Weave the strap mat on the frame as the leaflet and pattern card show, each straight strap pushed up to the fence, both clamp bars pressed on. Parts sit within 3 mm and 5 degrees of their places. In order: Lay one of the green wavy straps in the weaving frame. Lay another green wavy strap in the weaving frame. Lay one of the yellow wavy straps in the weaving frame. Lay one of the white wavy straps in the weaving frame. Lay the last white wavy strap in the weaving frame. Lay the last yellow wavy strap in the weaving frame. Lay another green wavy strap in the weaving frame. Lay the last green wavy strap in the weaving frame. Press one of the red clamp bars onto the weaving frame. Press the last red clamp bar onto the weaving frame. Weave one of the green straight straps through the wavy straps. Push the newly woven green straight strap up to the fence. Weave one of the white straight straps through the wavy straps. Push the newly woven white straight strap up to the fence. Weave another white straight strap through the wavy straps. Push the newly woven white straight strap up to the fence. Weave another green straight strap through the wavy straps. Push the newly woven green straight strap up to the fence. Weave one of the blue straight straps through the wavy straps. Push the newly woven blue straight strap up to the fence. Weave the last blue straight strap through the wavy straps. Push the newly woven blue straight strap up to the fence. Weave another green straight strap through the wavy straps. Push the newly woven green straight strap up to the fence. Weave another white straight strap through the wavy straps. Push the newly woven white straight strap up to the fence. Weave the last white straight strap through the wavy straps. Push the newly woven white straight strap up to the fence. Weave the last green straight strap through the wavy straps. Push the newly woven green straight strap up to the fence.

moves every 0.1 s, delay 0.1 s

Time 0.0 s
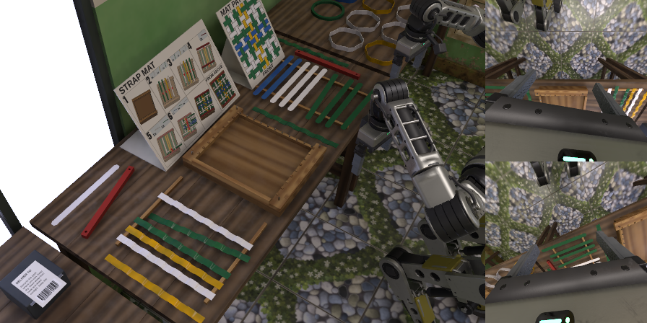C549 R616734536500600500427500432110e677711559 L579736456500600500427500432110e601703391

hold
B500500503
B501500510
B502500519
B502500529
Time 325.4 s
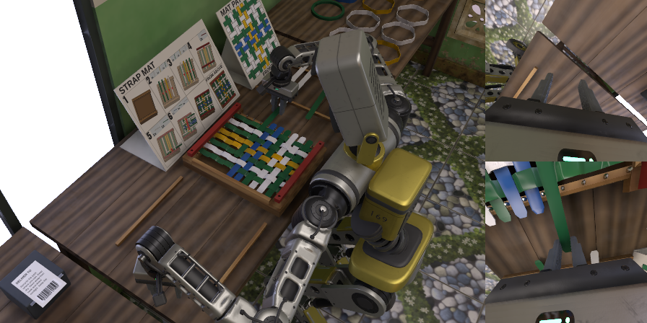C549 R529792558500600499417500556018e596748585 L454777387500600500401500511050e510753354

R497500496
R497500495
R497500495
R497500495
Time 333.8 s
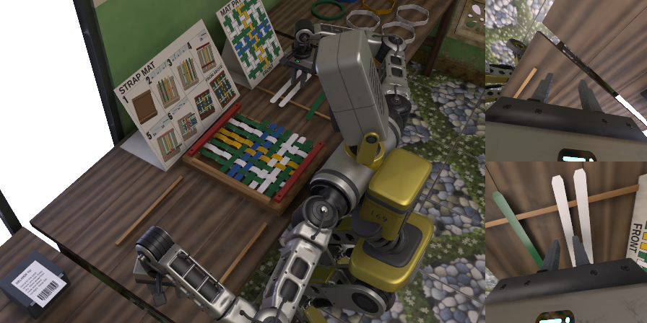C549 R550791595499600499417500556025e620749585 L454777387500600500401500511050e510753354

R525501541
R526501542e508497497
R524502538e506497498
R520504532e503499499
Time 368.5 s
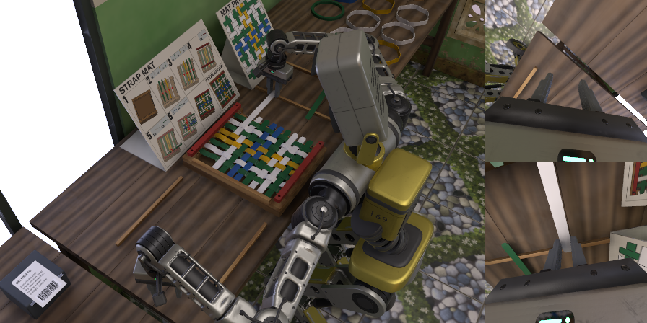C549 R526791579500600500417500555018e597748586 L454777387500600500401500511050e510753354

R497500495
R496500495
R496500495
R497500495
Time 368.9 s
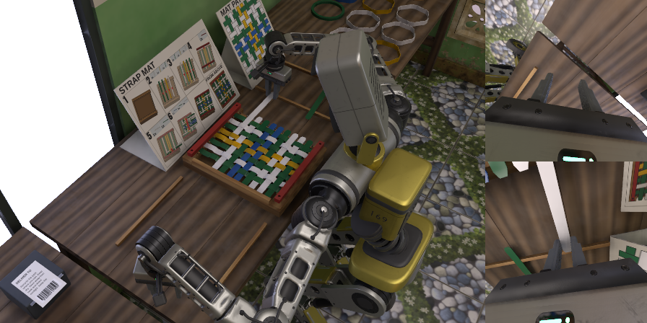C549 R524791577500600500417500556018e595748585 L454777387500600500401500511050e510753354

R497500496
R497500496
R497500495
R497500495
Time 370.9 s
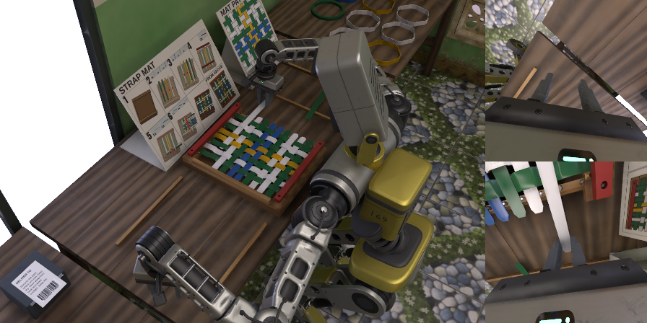C549 R517791566500600500417500556018e587748584 L454777387500600500401500511050e510753354

R497500495
R497499495
R497499496
R497499496
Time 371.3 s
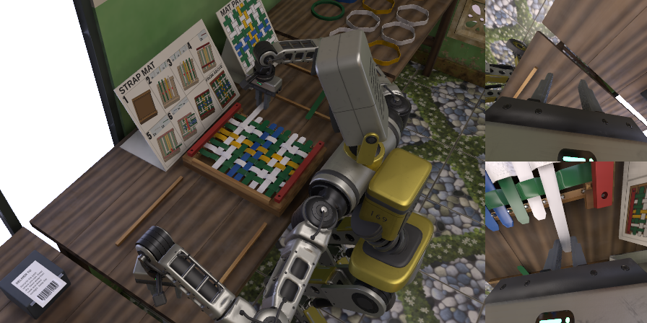C549 R516791564500600500417500556018e585748583 L454777387500600500401500511050e510753354

R497500495
R497499495
R497499495
R497500496
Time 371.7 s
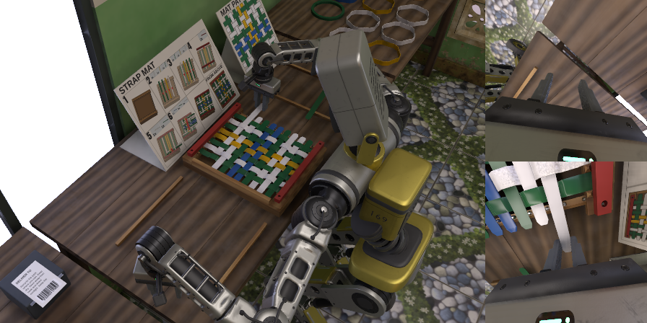C549 R515791562500600500417500556018e583748582 L454777387500600500401500511050e510753354

R496500495
R496500495
R497500495
R497501496
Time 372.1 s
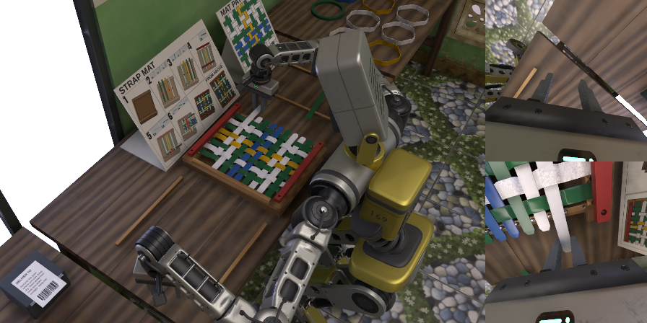C549 R513791560500600500417500556018e581748582 L454777387500600500401500511050e510753354

R497501495
R497500495
R497500496
R498500498
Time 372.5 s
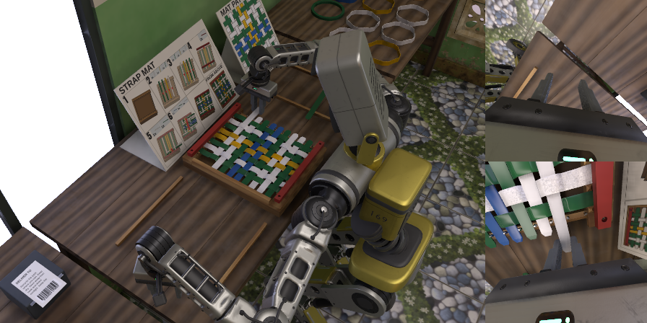C549 R512791558500600500417500556018e580748581 L454777387500600500401500511050e510753354

hold
hold
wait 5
R500500500500500500514
R500500500500500500506
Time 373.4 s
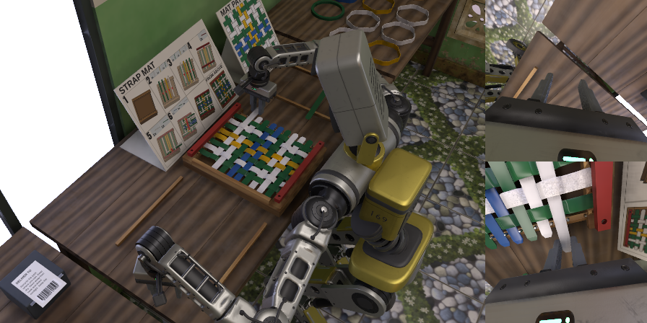C549 R512791558500600500417500556018e579748581 L454777387500600500401500511050e510753354

R501500501
R505500507
R509501513
R510501515
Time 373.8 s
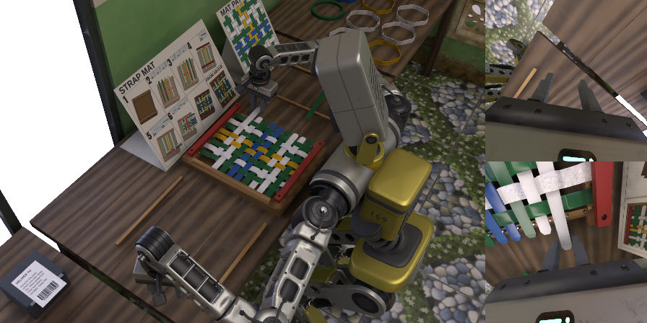C549 R513791559500600500417500556024e580748581 L454777387500600500401500511050e510753354

R509501514
R506501509
hold
hold
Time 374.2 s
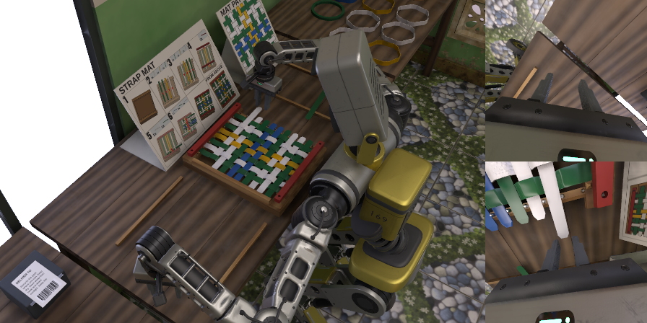C549 R516791565500600500417500556024e585749583 L454777387500600500401500511050e510753354

hold
R500500500500500500476
hold
hold
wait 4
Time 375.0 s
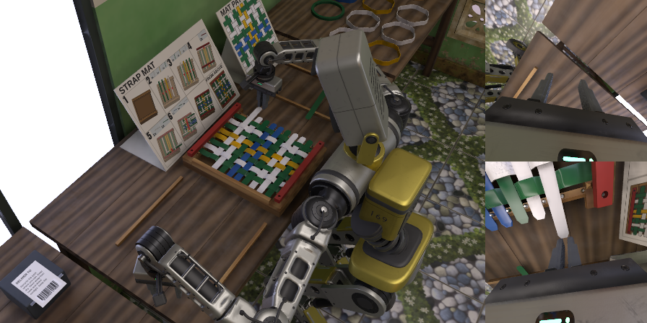C549 R516791565500600500417500556000e585749583 L454777387500600500401500511050e510753354

hold
R499500499
R498500497
R498500496
R497499495
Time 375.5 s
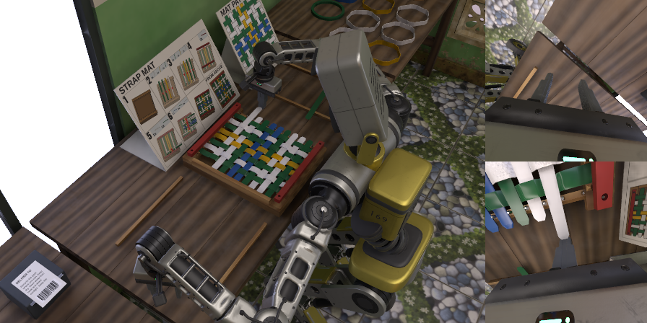C549 R516791564500600500417500556000e585749583 L454777387500600500401500511050e510753354

R497499495
R497500495
R497500495
R497500495
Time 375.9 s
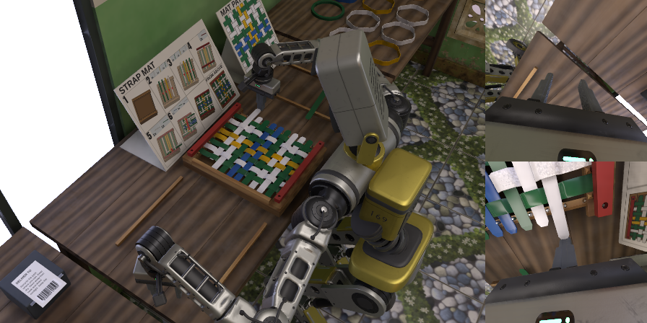C549 R515791562500600500417500556000e583749582 L454777387500600500401500511050e510753354

R497500495e497496499
R496500495
R496500495
R497501496
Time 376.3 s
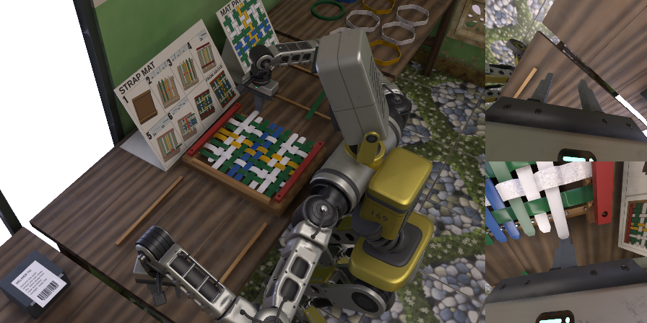C549 R513791559500600500417500556000e581747582 L454777387500600500401500511050e510753354

R497500496
R497500495
R496500495
R496501495
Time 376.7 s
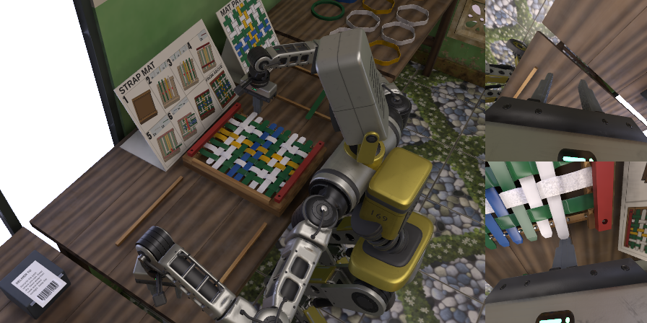C549 R512791557500600500417500556000e579748581 L454777387500600500401500511050e510753354

R497501496
R498500497
R498499498
hold
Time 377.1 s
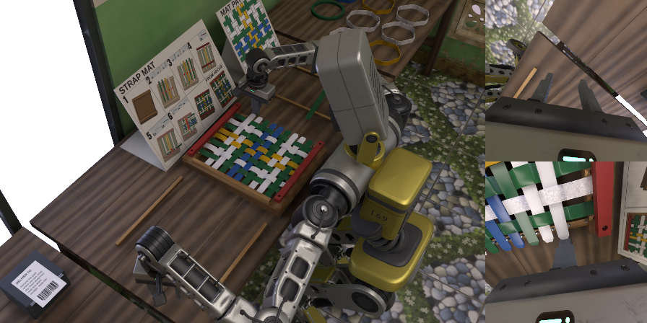C549 R510791556500600500417500556000e578748580 L454777387500600500401500511050e510753354

R499500498
R499500497
R500500500
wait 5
R505500506
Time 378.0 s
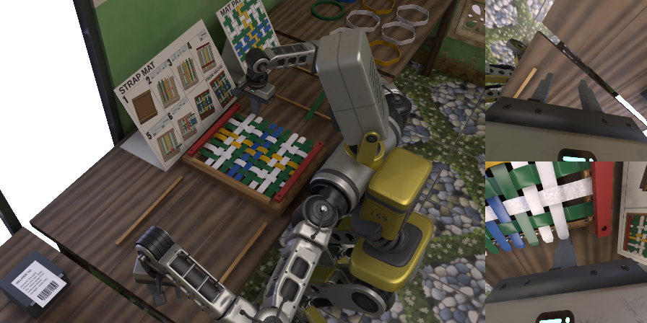C549 R510791556500600500417500556000e577748580 L454777387500600500401500511050e510753354

R510499513500500500525
R516499520
R522499524
R530500526500499500500
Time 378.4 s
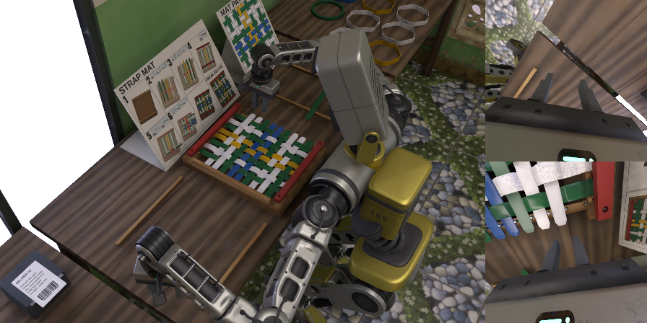C549 R515791562500600500417500556025e582748582 L454777387500600500401500511050e510753354

R535500526500498500500
R537500526
R537499526500498499500
R537498527
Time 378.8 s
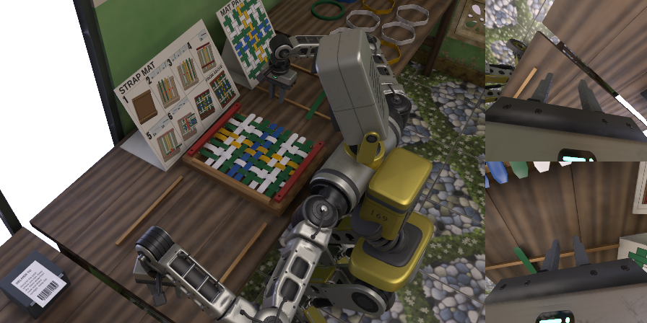C549 R530791574499600500416500554025e599748586 L454777387500600500401500511050e510753354

R538498528500499500500
R540500526500498500500
R541501525
R540501525500499499500
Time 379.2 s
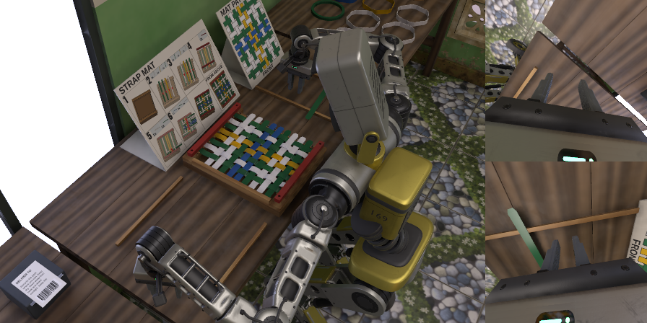C549 R545790584499600500415500552025e617749585 L454777387500600500401500511050e510753354

R539501526501498499500
R539502527
R539502527500499500500
R539501527500499500500
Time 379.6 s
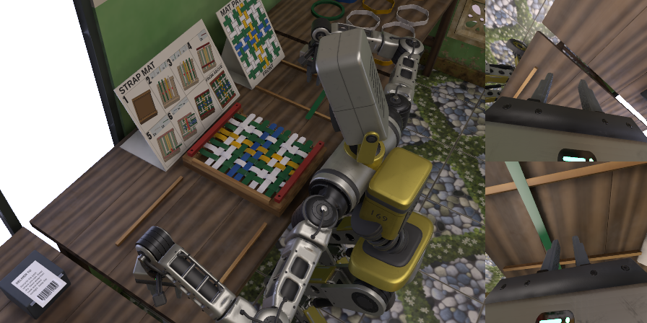C549 R565791597500600500413500550025e632749581 L454777387500600500401500511050e510753354

R539500526500498500500
R535501523
R528504519500499499500
R519508514
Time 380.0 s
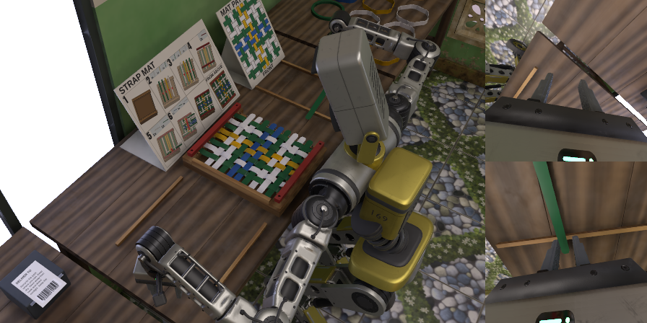C549 R580792608500600500412500548025e644748576 L454777387500600500401500511050e510753354

R512511509
R505508505
hold
R500500500
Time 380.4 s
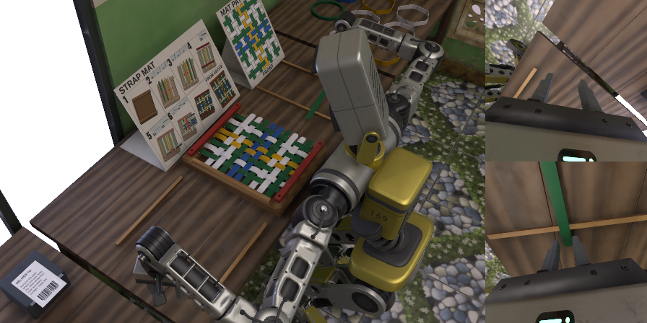C549 R585795611500600500412500548025e646748574 L454777387500600500401500511050e510753354

hold
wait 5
R498501500
R497503501
R497505501500500501500
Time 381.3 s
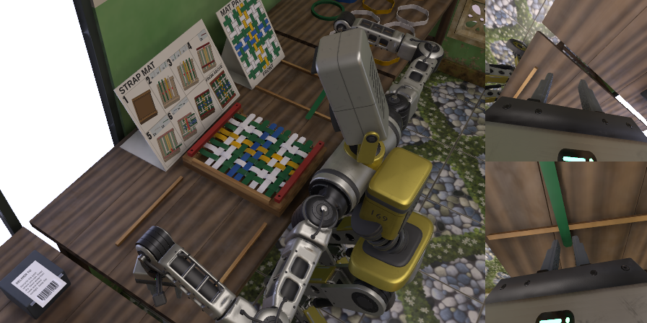C549 R584795611500600500412500548025e646748574 L454777387500600500401500511050e510753354

R498506501
R500506500
R500505501
R500504501
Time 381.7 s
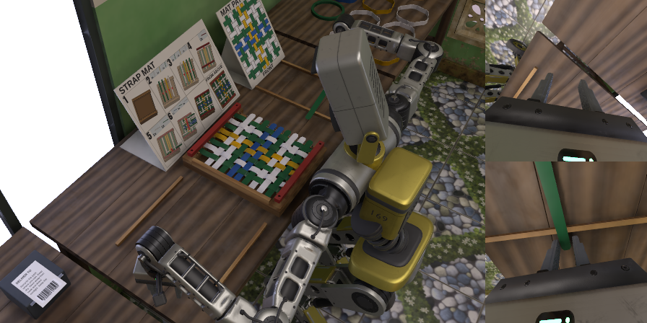C549 R584798612500600500412499548025e646748575 L454777387500600500401500511050e510753354

R500503500
hold
hold
hold
R500500500500500500489
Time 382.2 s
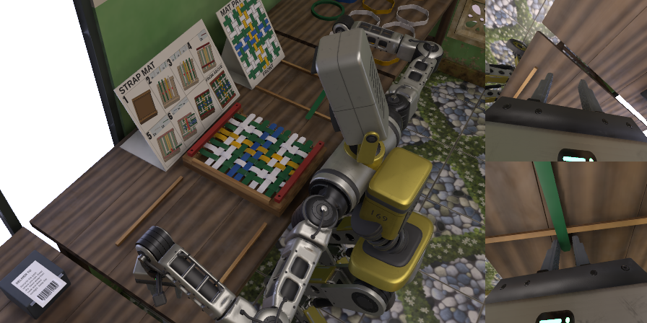C549 R584799612500600500412499548025e646748575 L454777387500600500401500511050e510753354

hold
hold
hold
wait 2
R499493500
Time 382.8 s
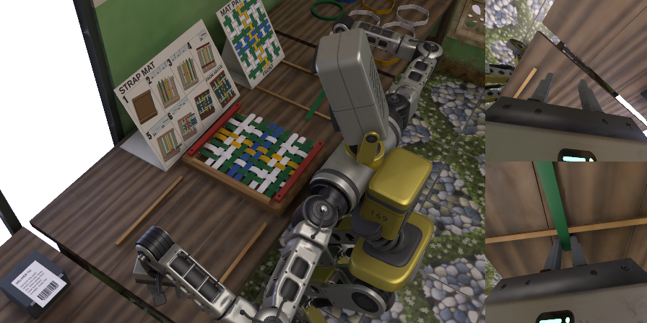C549 R584799612500600500412499548018e646748575 L454777387500600500401500511050e510753354

R498486500
R491482502
R482483504500501499500
R472488506500502499500
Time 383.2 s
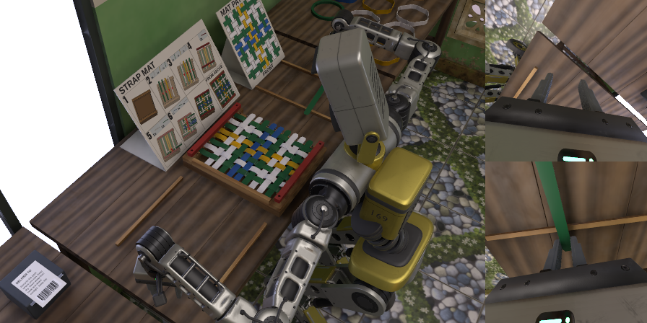C549 R581793612500600500412499548018e644748576 L454777387500600500401500511050e510753354

R464493506500503500500e468499515 Le500500499
R460496506500503500500e464497515
R458497507500503500500
R458498506500503500500
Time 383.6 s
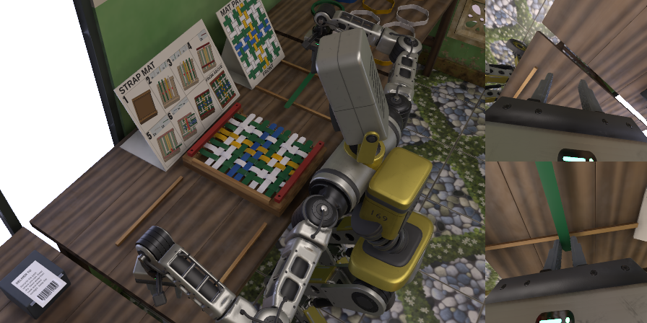C549 R567790615500600500414500551018e631748582 L454777387500600500401500511050e510752354

R459497505
R460496501501502501500
R462498497501503501500
R469500489
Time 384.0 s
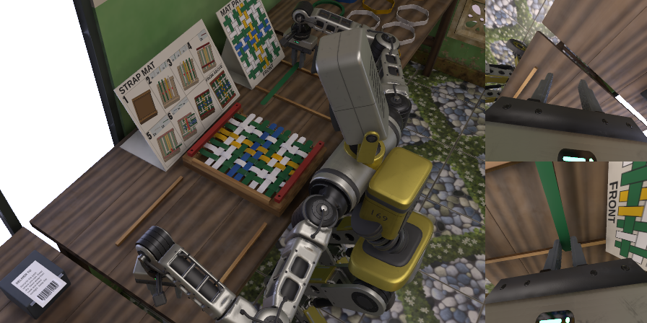C549 R547789616500600500416500555018e613748586 L454777387500600500401500511050e510752354

R476502482
R483502481500500500500
R489502485
R494501491
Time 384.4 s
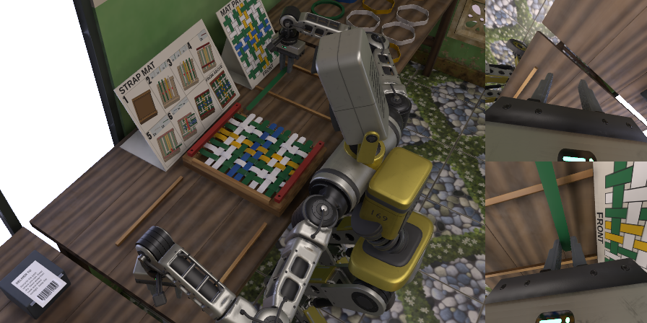C549 R538789609500600501417500556018e605748586 L454777387500600500401500511050e510752354

hold
hold
hold
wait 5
R499501498
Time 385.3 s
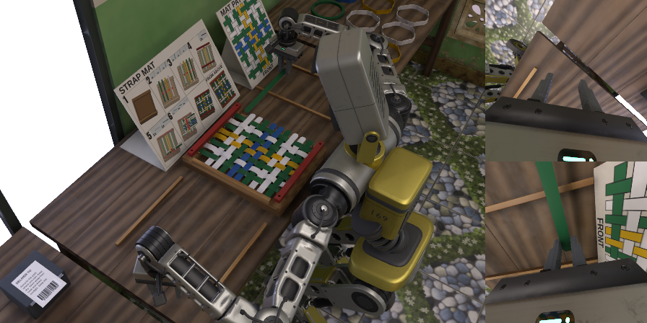C549 R537789608500600500417500556018e605748586 L454777387500600500401500511050e510752354

R497502496
R496502494
R496502494
R497503496
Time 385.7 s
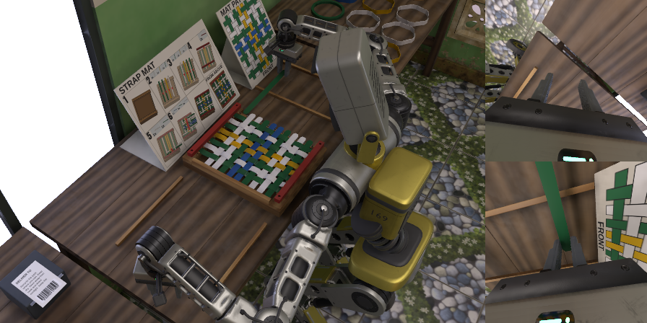C549 R536790606500600500417500556018e604748586 L454777387500600500401500511050e510752354

R499503498
hold
hold
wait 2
R500500500500501500500
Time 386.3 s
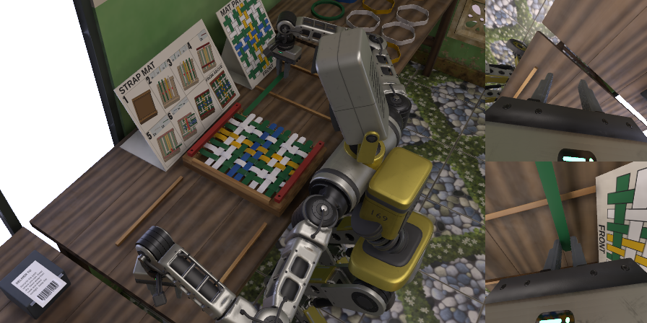C549 R535791605500600500417500556018e604749586 L454777387500600500401500511050e510752354

hold
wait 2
R499500499
R498499497
R498499495
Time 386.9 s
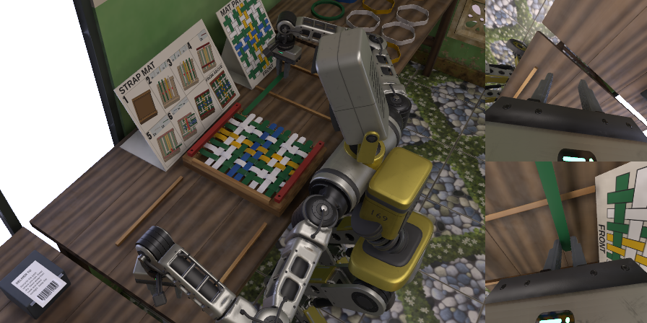C549 R535791605500600500418500557018e604749586 L454777387500600500401500511050e510752354

R497499495
R497499495
R497499495
R497499495
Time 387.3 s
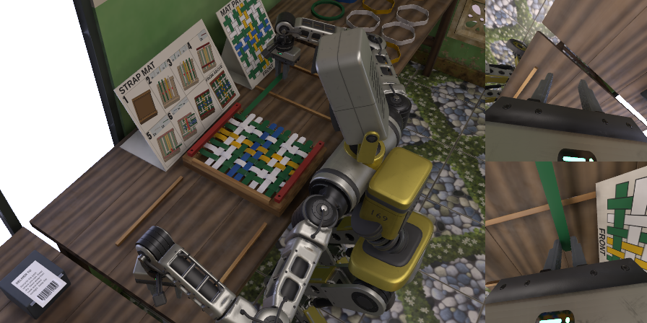C549 R534791603500600500418500557018e603749586 L454777387500600500401500511050e510752354

R497500495
R497500495
R497500495
R497500495
